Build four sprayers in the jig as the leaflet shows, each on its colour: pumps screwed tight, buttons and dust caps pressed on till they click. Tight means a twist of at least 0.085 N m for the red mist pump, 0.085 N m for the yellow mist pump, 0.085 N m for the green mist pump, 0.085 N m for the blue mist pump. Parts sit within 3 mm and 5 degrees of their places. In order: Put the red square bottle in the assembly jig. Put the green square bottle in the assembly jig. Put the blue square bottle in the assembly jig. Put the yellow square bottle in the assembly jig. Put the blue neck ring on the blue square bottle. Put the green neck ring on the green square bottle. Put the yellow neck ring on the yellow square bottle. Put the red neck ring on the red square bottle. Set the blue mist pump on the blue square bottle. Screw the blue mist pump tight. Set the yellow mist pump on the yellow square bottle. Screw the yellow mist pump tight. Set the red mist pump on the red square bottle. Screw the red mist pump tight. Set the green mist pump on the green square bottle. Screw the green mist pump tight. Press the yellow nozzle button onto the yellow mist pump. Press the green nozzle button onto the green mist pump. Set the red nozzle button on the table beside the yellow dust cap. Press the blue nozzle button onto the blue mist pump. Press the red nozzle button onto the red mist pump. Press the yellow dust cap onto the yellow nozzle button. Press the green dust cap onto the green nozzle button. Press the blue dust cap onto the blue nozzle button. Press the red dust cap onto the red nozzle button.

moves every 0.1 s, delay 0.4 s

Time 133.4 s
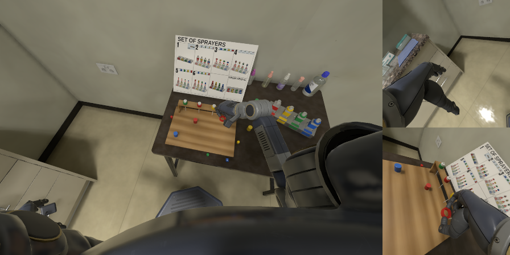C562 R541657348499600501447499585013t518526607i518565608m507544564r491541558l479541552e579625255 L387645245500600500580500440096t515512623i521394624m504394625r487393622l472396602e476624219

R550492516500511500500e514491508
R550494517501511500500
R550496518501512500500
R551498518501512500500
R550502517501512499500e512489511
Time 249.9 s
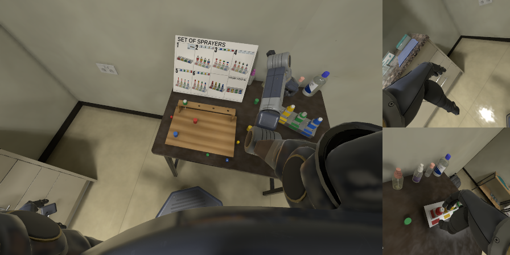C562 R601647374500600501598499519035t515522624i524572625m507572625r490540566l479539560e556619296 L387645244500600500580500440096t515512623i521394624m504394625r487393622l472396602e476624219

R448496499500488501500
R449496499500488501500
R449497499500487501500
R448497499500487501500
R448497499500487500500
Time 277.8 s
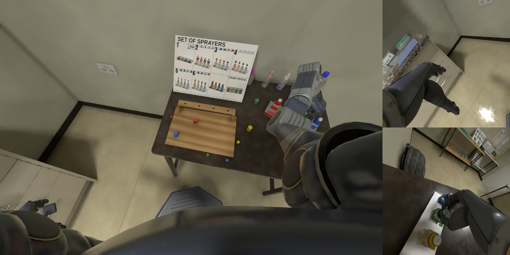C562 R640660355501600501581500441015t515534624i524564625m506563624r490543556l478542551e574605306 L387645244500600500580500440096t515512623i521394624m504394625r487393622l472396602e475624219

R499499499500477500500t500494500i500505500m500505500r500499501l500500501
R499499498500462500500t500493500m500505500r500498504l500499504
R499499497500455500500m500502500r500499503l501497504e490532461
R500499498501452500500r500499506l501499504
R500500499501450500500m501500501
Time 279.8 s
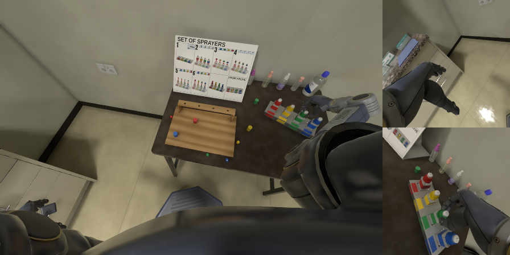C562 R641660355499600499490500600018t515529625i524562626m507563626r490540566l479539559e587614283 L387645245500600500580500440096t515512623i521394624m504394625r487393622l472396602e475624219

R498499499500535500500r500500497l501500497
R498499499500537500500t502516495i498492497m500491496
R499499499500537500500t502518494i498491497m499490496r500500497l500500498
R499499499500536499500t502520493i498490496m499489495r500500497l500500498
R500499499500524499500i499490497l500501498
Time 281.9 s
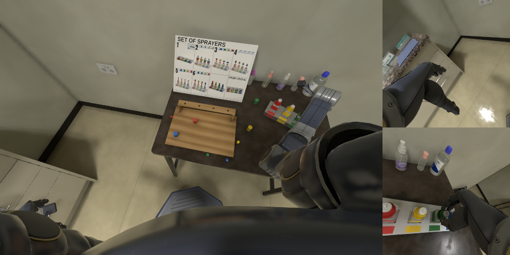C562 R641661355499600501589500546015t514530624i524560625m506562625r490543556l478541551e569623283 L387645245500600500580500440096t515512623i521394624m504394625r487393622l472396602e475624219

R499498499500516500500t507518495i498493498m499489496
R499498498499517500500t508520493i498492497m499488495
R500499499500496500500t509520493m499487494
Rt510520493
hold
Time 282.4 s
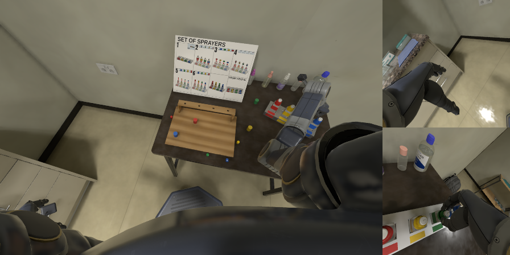C562 R641661355500600502599500516015t511531624i524559625m507563626r490543556l478541551e569621288 L387645245500600500580500440096t515512623i521394624m504394625r487393622l472396602e475624219

hold
R499499499
Rt506513496i498494498m500491497
Rt501503499i500499499m500498499
Rt500499500i500501500m500501500
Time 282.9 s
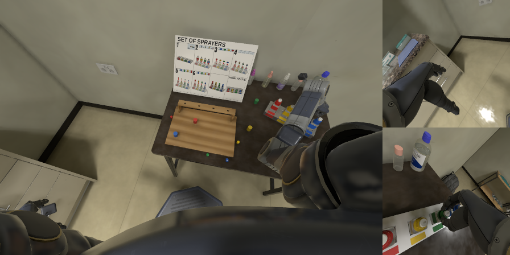C562 R641661356500600502599500516014t512532624i524559625m506563625r490543556l478541551e569621287 L387645245500600500580500440096t515512623i521394624m504394625r487393622l472396602e475624219

Rt500498500i500503500m500502500
Rt501497500i500504500m500503500
Rt501495500i500507500m500505500r500500501l500500501
Rt502492500i500510500m500508499r500499502l500499503
Rt502494501m500506500r500498506
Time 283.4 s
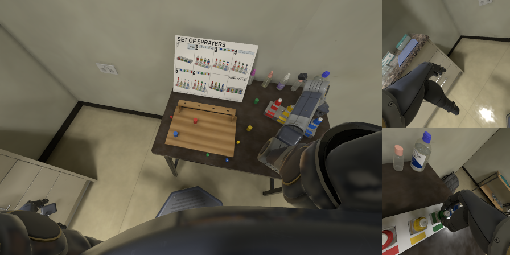C562 R641661355500600502599500516017t511530624i525560625m506564626r490543556l478541551e569621287 L387645245500600500580500440096t515512623i521394624m504394625r487393622l472396602e475624219

Rm500503500r500499504l501498506
Rt502499500l500500504
Rt501500500r500498503l500500502
Ri499500501r500498504l500500502
R499496499
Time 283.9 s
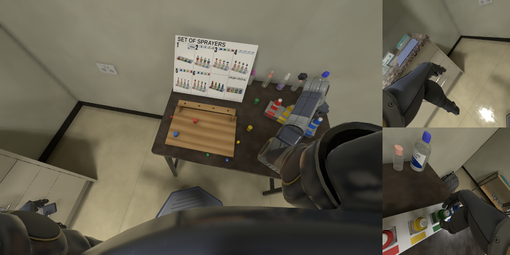C562 R641661355500600502599500516034t514522624i524571625m506572625r490541560l478540554e569621287 L387645245500600500580500440096t515512623i521394624m504394625r487393622l472396602e475624219

R499490499r500500502
R498483499r500501501l500500501
R497476498500499500500r500501501
R491473496500497500500t500505500i500495500m500495500l501500501
R477481490500494500500
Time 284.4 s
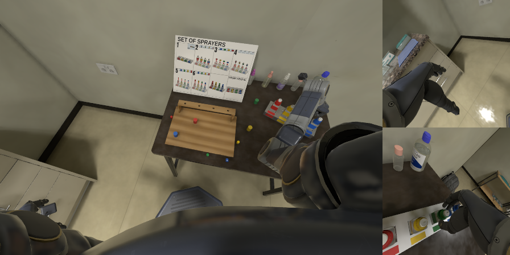C562 R640660355500600502599500516035t515521624i524572626m506572625r490539565l478539558e569621287 L387645245500600500580500440096t515512623i521394624m504394625r487393622l472396602e475624219

R463493485500490500500t500502500i500498500m500499500
R454502482500486500500t501508499i500495499m500496499r500500499l500500499
R449508482500483500500t500501500i500498500m500499500r499500500l500499500
R449511482499483500500t501509498i500494499m500495499r500500499l500500499
R451513482499483500500t500498500i500501500m500500501r500500501l500500501
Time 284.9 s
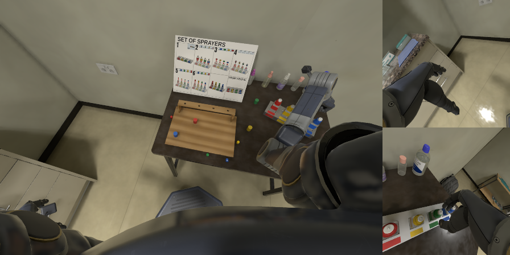C562 R633649353500600502597500523027t515525624i523568626m506568625r490540566l479539559e564624282 L387645244500600500580500440096t515512623i521394624m504394625r487393622l472396602e475624219

R452513482500483501500
R453513481500483501500m500501500
R453513480500483500500
R452513480500483500500
R451513481500483501500
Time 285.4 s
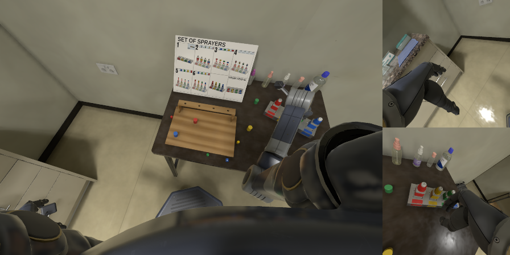C562 R606655343500600501585499552019t515530624i523564625m506565625r490540566l479539559e551631260 L387645245500600500580500440096t515512623i521394624m504394625r487393622l472396602e476624219

R450514482500483501500
R451515482499483500500
R455518482499484500500e491488466
R464522487500488501500
R475523492500492501500
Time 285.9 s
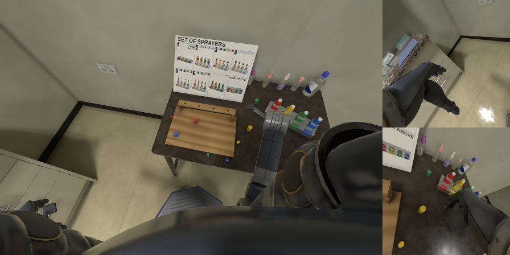C562 R579662333500600501564499577024t515527624i523566625m506566625r490540566l479539560e542628236 L387645245500600500580500440096t515512623i521394624m504394625r487393622l472396602e476624219

R487519496
R496514498500499500500
R500507499
hold
hold
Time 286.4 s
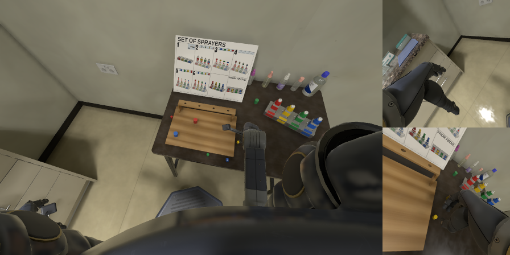C562 R560673326499600500544500590024t515527624i523566625m506566625r490540566l479539560e540624224 L387645245500600500580500440096t515512623i521394624m504394625r487393622l472396602e476624219

hold
hold
R502500500
R502501501
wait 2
R500504499
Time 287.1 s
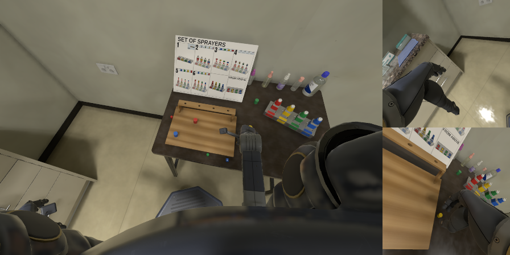C562 R559675326499600500544500590024t515527624i523566625m506566625r490540566l479539560e540624224 L387645245500600500580500440096t515512623i521394624m504394625r487393622l472396602e476624219

R500509498
R500511498
R500512499
R500511500
R500507500t500503500i500496500m500496500
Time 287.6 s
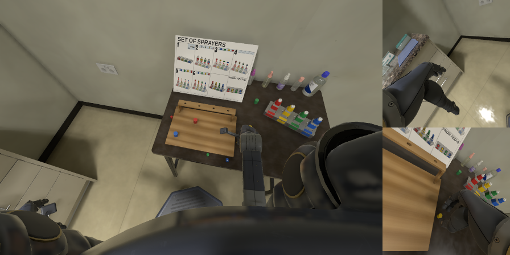C562 R560677326499600500544500590024t515527624i523566625m506566625r490540566l479539560e540624224 L387645245500600500580500440096t515512623i521394624m504394625r487393622l472396602e476624219

R500504500t500510500i500495500
R500502500500499500500m500496500
Rt500504500i500495500m500495500
Rt500504500i500495500
Ri500495500m500495500
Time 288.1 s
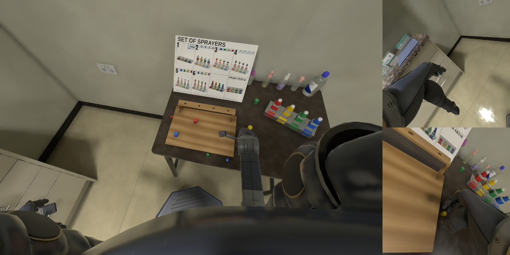C562 R560682326499600500544500590021t515528624i523564625m506564625r490540566l479539560e540624224 L387645245500600500580500440096t515512623i521394624m504394625r487393622l472396602e476624219

Rt501508498i500496499m500497499r500500499l500500499
Rt502518494i499493497m499493497r500500497l500500497
Rt502523491i498491496m499491495l501500497
R500500500t502519493i498492497m499492496r500500497
R500495500t501519493i498491497m500491496r500500497l501501498
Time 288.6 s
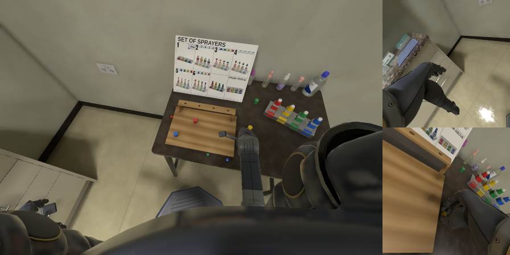C562 R560682326499600500543500590008t515535625i524557626m506558625r490540566l479539560e540624225 L387645245500600500580500440096t515512623i521394624m504394625r487393622l472396602e476624219

R502487501l501500498
R510477506501499500500t501518493r500500497l500500498
R521470512501498500500t501516494m500492496r500500497l500500498
R532469517501498500500t500513495i499494498m500493497l500500498
R539472520501498500500t500511496m499494497r500501497l500501498
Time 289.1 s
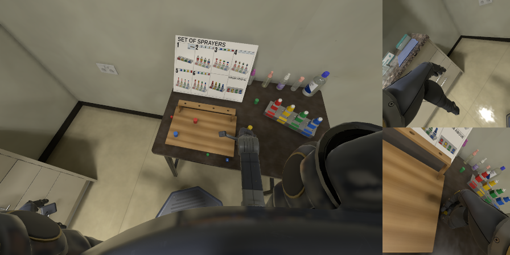C562 R560681326499600500543500590003t516539624i523557625m506558625r490540562l479540556e540624225 L387645245500600500580500440096t515512623i521394624m504394625r487393622l472396602e476624219

R543477523501498500500t500510497i499495498l500501498
R544481524501498499500t500509497m499495498
R544481524501498499500t500508497r500501499l500501499
R543480524501498500500l500501499
R542480524501497500500t500509497r499501499
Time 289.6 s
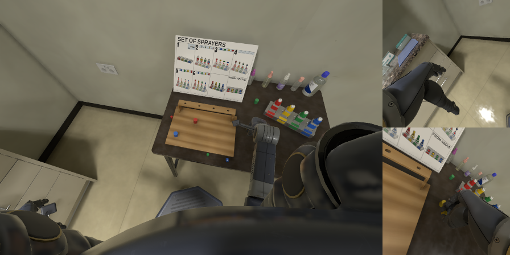C562 R575666335499600502540498591004t516538624i524557625m506558625r490540558l479540553e543629239 L387645245500600500580500440096t515512623i521394624m504394625r487393622l472396602e476624219

R541482524501497499500t500511496m500494497r499501499
R542483524502498499500t501514495i498494498m500493496
R543483524502499499500m500492496r500501499
R544483523501498499500t501515494i498493497
R542486520501498499500t501516494i499492497m500492496
